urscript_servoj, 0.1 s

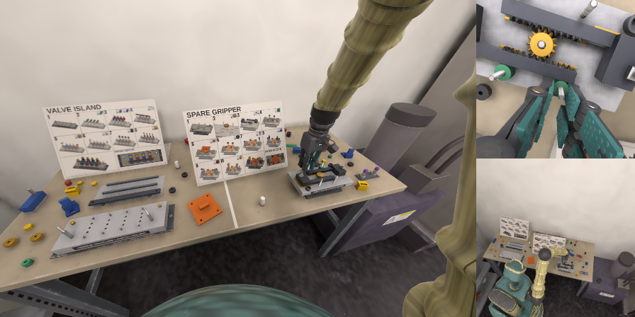R joints 156 -6 -11 118 15 -40 -34, 633 -274 72, 0 0 -100, -26 97 0, 16. Torso joints 502. Base. Camera 136 1 502, 78 1 -63, 1 -100 0
servoj([2.7232, -0.1064, -0.1835, 2.0634, 0.2636, -0.6980, -0.5905])
rq_move(219)
set_torso([0.502])
set_base([0.000, 0.000, 0.0000])

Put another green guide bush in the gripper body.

servoj([2.7234, -0.1072, -0.1823, 2.0635, 0.2642, -0.6984, -0.5895])
rq_move(196)
set_base([0.000, 0.000, 0.0001])
